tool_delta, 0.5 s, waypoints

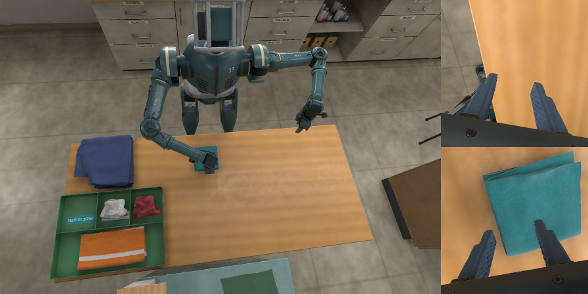R 32 1258 419, -3 97 24, -12 -24 96, 50. L 520 1147 610, 0 100 -1, -23 -1 -97, 44. Base. Camera 1323, 7 92 38, 100 -8 0

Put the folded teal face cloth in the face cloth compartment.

R504486539500501501500 L500500500 B500500500
